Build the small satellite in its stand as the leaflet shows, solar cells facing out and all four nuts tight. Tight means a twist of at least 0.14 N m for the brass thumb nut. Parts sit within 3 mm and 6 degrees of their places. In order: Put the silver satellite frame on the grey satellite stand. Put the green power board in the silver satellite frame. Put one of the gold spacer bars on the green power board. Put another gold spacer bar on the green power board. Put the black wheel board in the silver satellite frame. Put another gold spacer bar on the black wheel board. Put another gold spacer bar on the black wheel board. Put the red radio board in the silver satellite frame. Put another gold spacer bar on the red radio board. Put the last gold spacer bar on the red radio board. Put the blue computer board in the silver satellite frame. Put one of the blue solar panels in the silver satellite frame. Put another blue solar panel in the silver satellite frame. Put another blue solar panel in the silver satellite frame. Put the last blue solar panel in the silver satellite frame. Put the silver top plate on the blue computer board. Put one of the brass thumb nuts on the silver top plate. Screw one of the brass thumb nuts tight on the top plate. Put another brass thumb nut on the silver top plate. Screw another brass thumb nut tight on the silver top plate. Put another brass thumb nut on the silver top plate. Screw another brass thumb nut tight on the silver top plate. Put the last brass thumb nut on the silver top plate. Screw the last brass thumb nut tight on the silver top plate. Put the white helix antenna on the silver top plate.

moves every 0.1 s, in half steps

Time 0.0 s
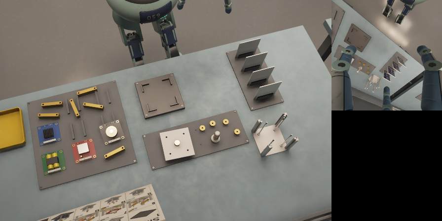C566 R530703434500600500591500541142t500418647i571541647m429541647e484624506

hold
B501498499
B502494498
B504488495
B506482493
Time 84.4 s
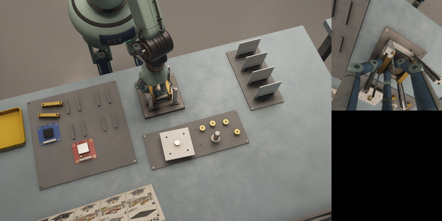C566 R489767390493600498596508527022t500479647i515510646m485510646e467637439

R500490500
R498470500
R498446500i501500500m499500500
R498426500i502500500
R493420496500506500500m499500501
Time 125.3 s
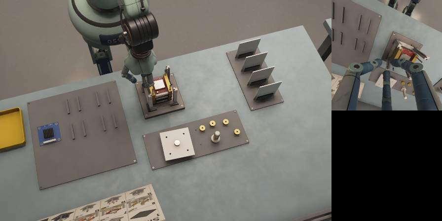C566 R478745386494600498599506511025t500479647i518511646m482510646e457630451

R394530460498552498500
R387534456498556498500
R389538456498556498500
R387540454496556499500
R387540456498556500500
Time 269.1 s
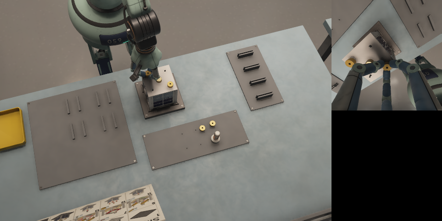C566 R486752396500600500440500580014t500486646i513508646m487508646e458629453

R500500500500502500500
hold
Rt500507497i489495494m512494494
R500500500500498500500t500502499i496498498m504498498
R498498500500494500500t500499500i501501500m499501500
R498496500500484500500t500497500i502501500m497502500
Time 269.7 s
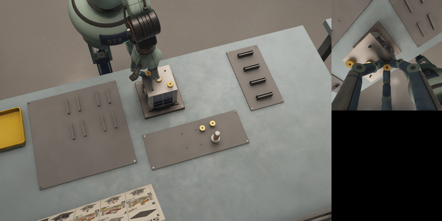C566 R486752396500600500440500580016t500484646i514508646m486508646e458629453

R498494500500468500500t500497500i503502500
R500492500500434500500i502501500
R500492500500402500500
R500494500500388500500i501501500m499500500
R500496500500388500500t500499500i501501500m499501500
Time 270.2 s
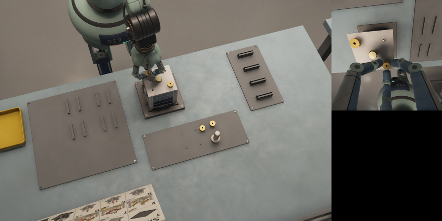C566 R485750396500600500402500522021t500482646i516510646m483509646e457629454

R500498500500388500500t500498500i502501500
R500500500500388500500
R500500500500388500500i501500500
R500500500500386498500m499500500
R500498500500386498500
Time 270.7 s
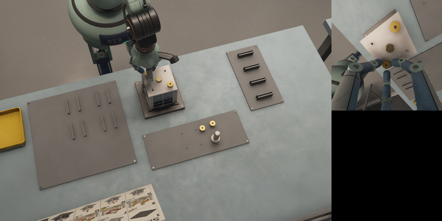C566 R485750396500600500434500425025t500480646i518510646m483510646e457629454

R500498500500386500500
R500500500500386500500
R500502500500388500500
R498502498500388500500
R500500498500388500500
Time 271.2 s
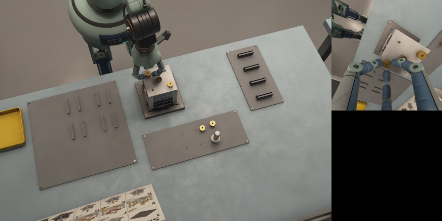C566 R485750396500600500536500407025t500480646i518510646m482510646e457629454

R500500500500388500500
R500500500500386500500
R500500500500386498500
R500500502500386498500
R500500502498386500500
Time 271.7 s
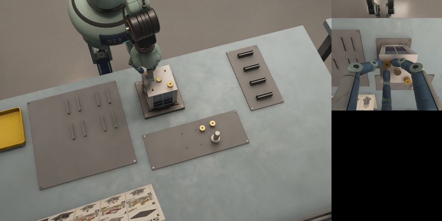C566 R485750396501600501599499487025t500480646i518510646m482510646e457629454

R500500500498386500500
R500498500500388500500
R500498500500386500500
R502500498498386500500
R500500498498384500500
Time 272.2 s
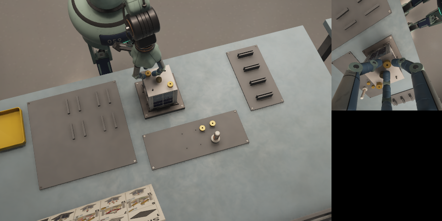C566 R486750396501600500558499581025t500480646i518510646m482510646e457629454

R500504500500386500500
R500508500500390500500
R500510500500416500500
R500508500500444500500
R500504500500472500500
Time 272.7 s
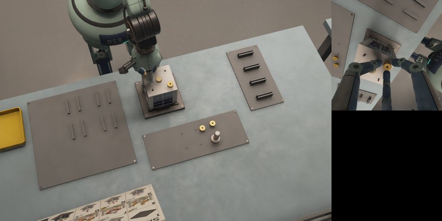C566 R486751396500600501476499597025t500480646i518510646m482510646e458629453

hold
hold
Rt500504500i496498500m504498500
R498500500500504500500
R498502500500508500500i496498500
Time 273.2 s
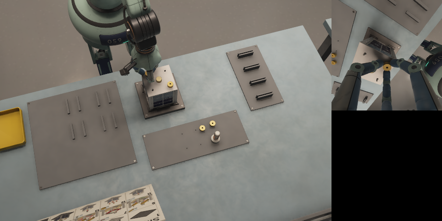C566 R485752396500600501475499597019t500483646i515509647m484509647e458629453

R500502500500510500500t500504501i496497500m500501500
R502502500500518500500t500501500i498499499m503499499
R502502500500534500500t500503498i493496496m507496496
R500502500500564500500t500506496i490494494m511493494
R500500500500594500500i490495495m509493495
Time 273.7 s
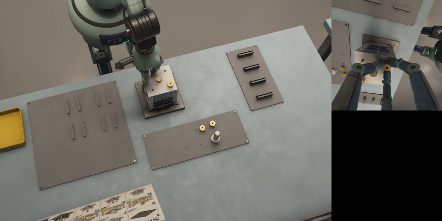C566 R485752397500600501513499599015t500485645i514507646m486509646e458629453

R500498500500608500500i489496495m509493496
R500498500500610500500t500507497i488495494m510493495
R500498500500608500500t500508496i486495493m511492494
R500498500500608500500t500509496i486494492m512491493
R500498500502608500500
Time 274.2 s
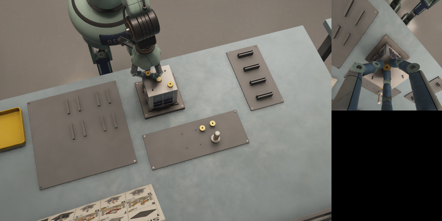C566 R485752397501600500592499539014t500485645i514506646m487508646e458629453

R498498500502608500500
R500498498500610502500
R500498498500608502500
R500498498500610500500
R500498498500610498500
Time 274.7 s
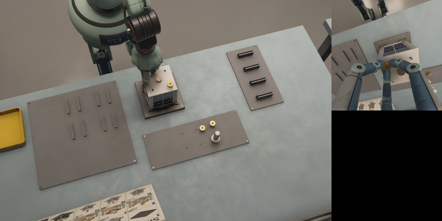C566 R485752396500600500580500440014t500485646i514506646m487508646e458629453

R500498498500610500500
R500498500500608500500
R500498500500608500500
R500498498500608500500i485496493m511491493
R500498498500610500500
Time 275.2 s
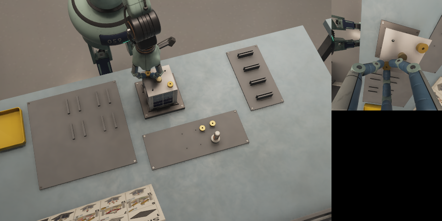C566 R485752396500600500489500401014t500485646i513506646m487507646e458629453

R500498498500610500500
R500498500500608500500
R500498500500608500500
R500498500500608500500i488494493m512493493
R500498500500608500500
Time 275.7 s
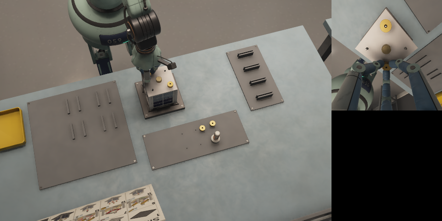C566 R485752396500600501409500459014t500485646i513507646m486507646e458629453

R500498500500610500500
R498498500500608500500
R498500500500608500500
R498500500500608500500
R500500500500604500500
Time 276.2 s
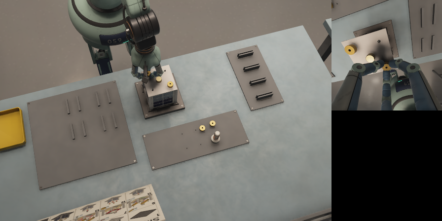C566 R485752397501600500418501557014t500485646i513507645m486508646e458629453

R500498498500590502500
R500498498500556502500
R500500498500520500500
hold
hold
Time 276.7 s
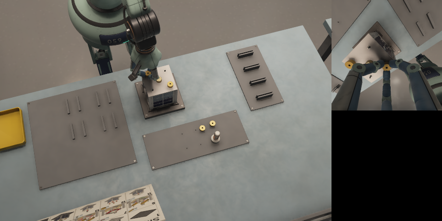C566 R485752397500600500442500582014t500485646i513507645m486508646e458629453

R500498500500498500500t500505498i494497497m507495497
R500498502500494500500t500499500i500499500m501500500
R500494500500482500500t500498500i502501500m498501500
R500492500500466500500t500497500i502501500m497502500
R500490500500434500500
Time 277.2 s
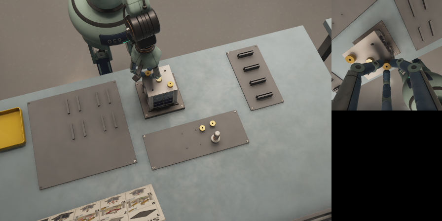C566 R485751397500600500426500567020t500483646i515508646m484509646e458629454

R500490500500404500500m499500500
R500492500500390500500t500498500i502501500m499500500
R500496500500384500500i502502500
R500498500500384500500m500501500
R500500500500384500500t500499501i501501501
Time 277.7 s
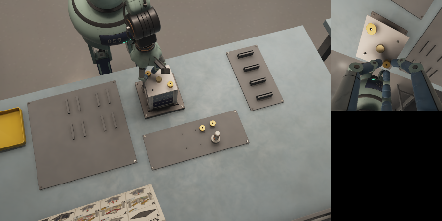C566 R485749397500600500405500470023t500480646i517510646m483510646e457629455

R500500498500384498500
R500502498500384498500m499500500
R500502500500386500500
R500500502500386500500
R500498500500384500500
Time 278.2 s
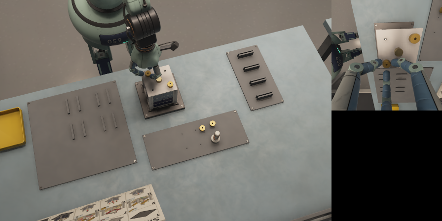C566 R485749396500600501483501401025t500480647i518510647m482510646e457629454

R500500498498386500500
R500500500500386500500
R500500500500386500500
R500500500500384498500
R500500500500386500500
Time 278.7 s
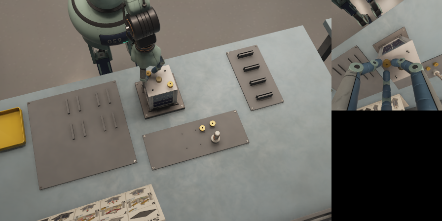C566 R485749396501600500580500440025t500480647i518510647m482510646e457629455

R500500500500384500500
R500500500500386500500
R500502500500384500500
R500502502500386500500
R500504500498386500500
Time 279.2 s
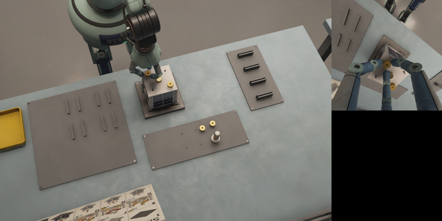C566 R485750396500600501590500543025t500480647i518510647m482510646e457629454

R500506498498392500500
R500510500500414500500
R502510500500442500500
R500506500500472500500
R500502500
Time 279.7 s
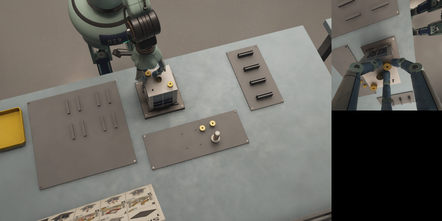C566 R486752396500600500551500586025t500480647i518510647m482510646e458629453

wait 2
R500500500500502500500t500506500i495497500m504498501
R500502500500504500500
R500502500500506500500t500506500i495497500m504498500
R500502500500508500500t500501499i499500499m506497499
R500500500500514500500t500509495i488493493m511494494
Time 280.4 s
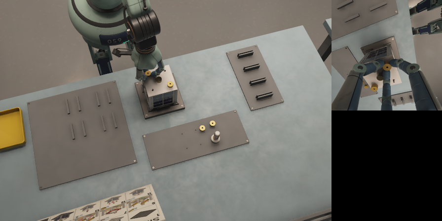C566 R485752396500600500555500584017t500484647i515508648m486508647e458629453

R500500500500524500500t500517491i478488486m520489487
R500500500500546500500t500517491i478488486m519489487
R500500500500576500500
R502500500500596500500i478490487m518488488
R502498500500602500500t500518490i475489484m521486485
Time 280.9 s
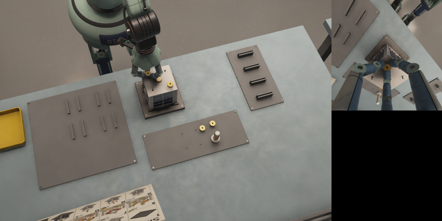C566 R485752396500600500591500541013t500486646i514506646m488508646e458629453

R500498500500602500500t500521488i472487481m524484482
R500500498500604500500t500522487i471487479m526484480
R502498498500604500500
R502498498500606500500
R500498498500602500500i471488480
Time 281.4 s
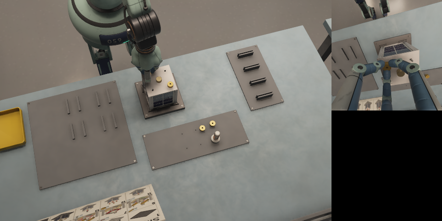C566 R485752397500600500584500446012t500486646i514506646m488507646e458629453

R500498500500602500500
R500498498500604498500
R500498498500604498500
R500498500500600500500
R500498500500582500500m525483480
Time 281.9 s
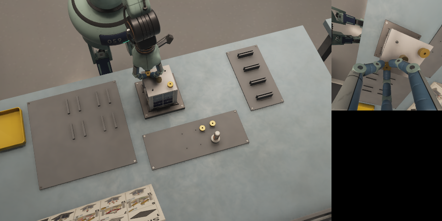C566 R485752397500600500503500400012t500486646i513506646m488507646e458629453

R500498500500564500500
R498498500500552500500t500520488i473490482m523484482
R498498500500550500500t500515492i478493488m518487488
R500498500500550500500t500517491i477493486m519486486
R500498500500550500500t500519489i474491484m522485484
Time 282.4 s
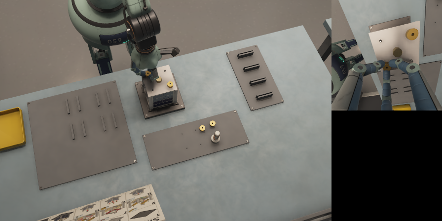C566 R485752397500600500452500412013t500486646i513506646m487507646e458629453

R498498500500550500500t500518490i475491485m522485484
R498498500500550500500t500515492i478493488m518487487
R500498500500550500500t500517491i477492486m520486486
R500498500500550500500t500519490i474491484m522485484
R500498500500550500500t500521488i471490481m525483481
